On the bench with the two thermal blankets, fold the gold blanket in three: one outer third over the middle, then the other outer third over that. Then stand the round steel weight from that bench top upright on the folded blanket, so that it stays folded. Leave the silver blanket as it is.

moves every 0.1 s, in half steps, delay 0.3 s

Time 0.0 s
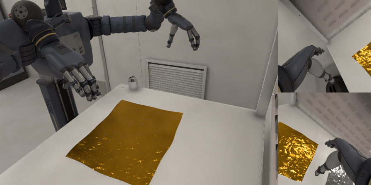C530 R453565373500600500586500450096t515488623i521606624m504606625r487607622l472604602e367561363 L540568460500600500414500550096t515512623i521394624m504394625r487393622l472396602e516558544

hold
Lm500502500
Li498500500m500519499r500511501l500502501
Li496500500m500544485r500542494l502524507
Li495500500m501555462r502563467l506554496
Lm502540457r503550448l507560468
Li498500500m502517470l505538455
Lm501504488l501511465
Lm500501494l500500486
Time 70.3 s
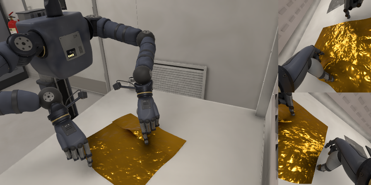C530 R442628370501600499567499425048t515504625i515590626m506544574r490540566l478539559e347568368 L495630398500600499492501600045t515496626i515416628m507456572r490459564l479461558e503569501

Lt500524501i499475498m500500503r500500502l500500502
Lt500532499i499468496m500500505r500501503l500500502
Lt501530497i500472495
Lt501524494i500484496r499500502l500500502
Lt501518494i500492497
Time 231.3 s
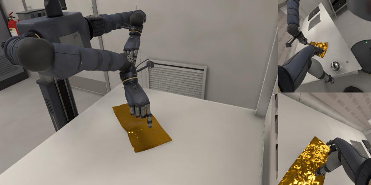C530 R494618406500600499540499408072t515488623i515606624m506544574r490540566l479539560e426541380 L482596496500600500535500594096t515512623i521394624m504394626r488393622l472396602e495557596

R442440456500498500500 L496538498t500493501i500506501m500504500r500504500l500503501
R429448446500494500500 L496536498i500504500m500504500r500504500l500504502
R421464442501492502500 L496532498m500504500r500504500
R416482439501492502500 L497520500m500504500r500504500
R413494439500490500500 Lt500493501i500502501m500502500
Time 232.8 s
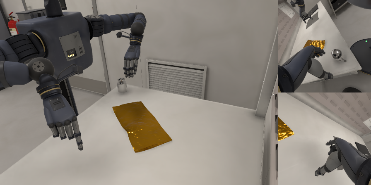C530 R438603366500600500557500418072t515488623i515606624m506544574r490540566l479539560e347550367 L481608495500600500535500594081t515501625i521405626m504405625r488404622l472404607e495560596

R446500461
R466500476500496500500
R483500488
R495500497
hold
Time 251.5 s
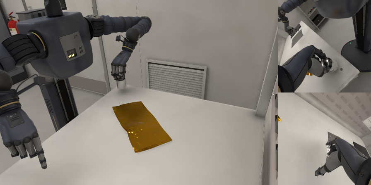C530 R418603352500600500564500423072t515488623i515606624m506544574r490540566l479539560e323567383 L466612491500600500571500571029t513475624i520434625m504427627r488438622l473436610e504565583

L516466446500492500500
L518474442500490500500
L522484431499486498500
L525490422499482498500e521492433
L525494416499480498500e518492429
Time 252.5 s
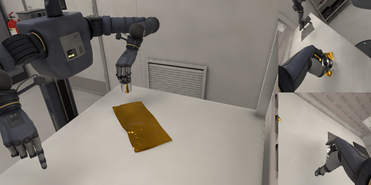C530 R418604352500600500564500423072t515488623i515606624m506544574r490540566l479539560e323567383 L476602460500600500556500583029t513475624i520434625m504427627r488438622l473436610e514562554

L526494413500478500500e498492430
L525492416499480498500e495490433
L523492429499484498500t505468488i500518493m500515494e492494442
L518498442499486498500e491498451
L514506456499488498500e493502465
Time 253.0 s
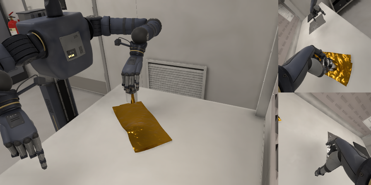C530 R418604352500600500564500423072t515488623i515606624m506544574r490540566l479539560e323568383 L484602434499600501537499593029t513475624i520434625m504427627r488438622l473436610e515561530

L510516467499492498500e493506472
L507526477499494498500e495512484
L504532486e496514488
L502532496e498516497
L498526501e498514501
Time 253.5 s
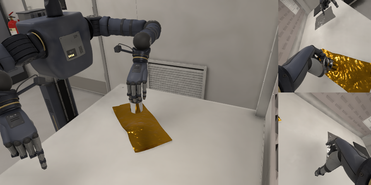C530 R418604352500600500564500423072t515488623i515606624m506544574r490540566l479539560e323567383 L488606421500600501527499596029t514475624i522435625m503428626r488438622l473436610e512563521

L497518502e498512501
L498510501e500506503
L498508501e500502500
L498506501e499506498
L498502501e500502500
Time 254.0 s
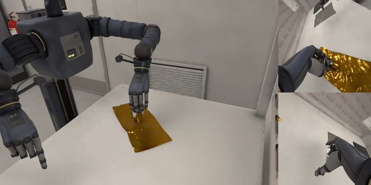C530 R418603352500600500564500423072t515488623i515606624m506544574r490540566l479539560e323567383 L488615420500600500526499596029t514475624i522435625m503428626r488438622l473436610e512567520

Le500498500
hold
hold
hold
hold
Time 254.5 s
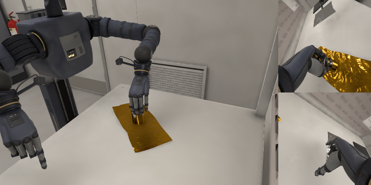C530 R418603352500600500564500423072t515488623i515606624m506544574r490540566l479539560e323567383 L488617420501600500526500596029t514475624i522435625m502428626r488438622l473436610e512567520

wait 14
Lt502468488m502514495
hold
hold
hold
hold
hold
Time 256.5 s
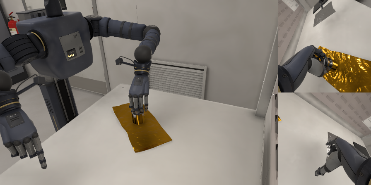C530 R418604352500600500564500423072t515488623i515606624m506544574r490540566l479539560e323567383 L488617420501600500526500596029t513475624i522435625m503428626r488438622l473436610e512567520

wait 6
L500498500
L500500500t504468488
hold
L498502501
hold
L500508500t503476493i498514496m501511497
Lt501491498i499505499m501504499
L500506500501500502500t500501500i500499500m500499500r500499500l500499500
Lt500502500i501498500m500498500r500497500l500497500
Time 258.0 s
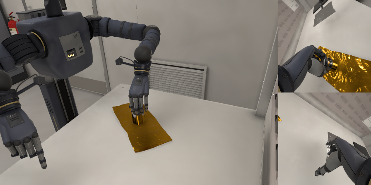C530 R418603352500600500564500423072t515488623i515606624m506544574r490540566l479539560e323567383 L488617420501600500526500596029t513475624i522435625m503428626r488438622l473436610e512568520

Lt500503500i501496500m500496500r500496500l500496500
Lt501503500i500494501m500495500r500495500l500495500
Lt502512500i499484501m500489500r500486500l500485500
Lt502515500i499478500m500490499l500485500
Lt501509500m500495499r500488500
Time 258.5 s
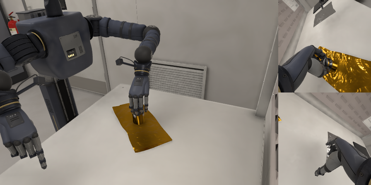C530 R418603352500600500564500423072t515488623i515606624m506544574r490540566l479539560e323567383 L488617419500600500526500596034t513479624i522434625m503425626r488434622l473433610e512568520

Lt500502500i500495500r500492500l500494499
L498496501t500501500m501500500r500494500l500496500
L498478501t500501500l500496500
L500458500t500502500i500499500m500498500r500497500
L501444502m500498500l500497500
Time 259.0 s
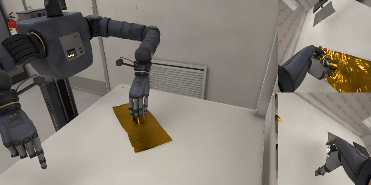C530 R418603352500600500564500423072t515488623i515606624m506544574r490540566l479539560e323567383 L488618419500600500526500596061t515491624i521413625m503416625r488417622l473416609e512568520

L501440504t500503500i500497500m500497500r500497500l500498500e505464503
L506440513500498500500l500498499e507460512
L508446527500496500500t500503500i500497500m500497500r500496500l500497499
L516458549500492500500
L522466567500490500500t500503500i500497500m500496500r500496500l500495498
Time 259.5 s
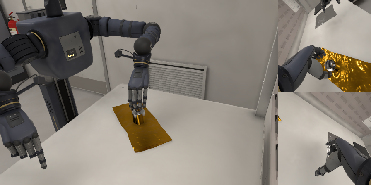C530 R418604352500600500564500423072t515488623i515606624m506544574r490540566l479539560e323568383 L488605420500600500526500597066t515494624i521412625m504413625r488413622l472410609e513560521

L529470584500490500500l500497499
L530470593501488502500t500504500i500497500m500497500r500497500l500497499
L531472598501486502500m500498500
L531472598500486500500t500503500i500497500m500497500r500497500l500497499e495486601
L531472598500488500500e486484605
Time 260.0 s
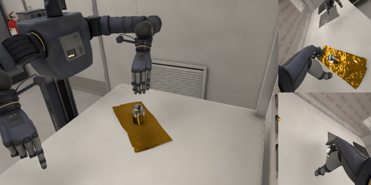C530 R418603352500600500564500423072t515488623i515606624m506544574r490540566l479539560e323568383 L493596434501600500519500598073t515497624i521409626m504409625r488408622l473408608e515557535

L530470596501488502500t500503500i500497500m500497500r500497500l500497499e481488599
L529472592501488502500e475488591
L527476583501488502500m500498500
L520482564501490502500
L514486543
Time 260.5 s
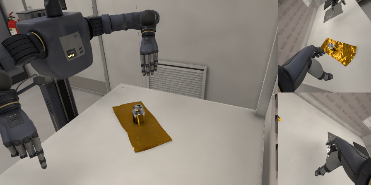C530 R418603352500600500564500423072t515488623i515606624m506544574r490540566l479539560e323567383 L502587462500600500506500600083t515502624i521404626m504404625r488404622l473404607e512553567

L508494519502498499500
L504498505
hold
hold
hold
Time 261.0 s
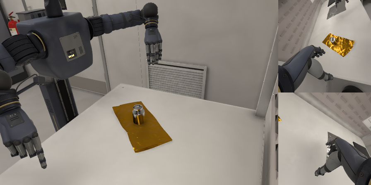C530 R418603352500600500564500423072t515488623i515606624m506544574r490540566l479539560e323568382 L506584474500600500500500600084t515503624i521404626m504403625r488403622l473404606e508552576

hold
hold
hold
hold
hold
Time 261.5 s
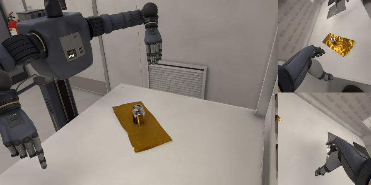C530 R418603352500600500564500423072t515488623i515606624m506544574r490540566l479539560e323568382 L507584474500600500500500600084t515503624i521404626m504403625r488403622l473404606e508552576

hold
hold
hold
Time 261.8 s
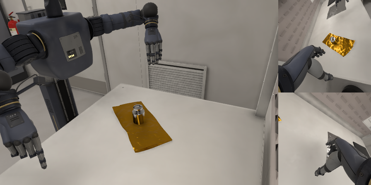C530 R418603352500600500564500423072t515488623i515606624m506544574r490540566l479539560e323568382 L507584474500600500500500600084t515503624i521404626m504403625r488403622l473404606e508552576

hold
hold
hold
hold
hold
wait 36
done
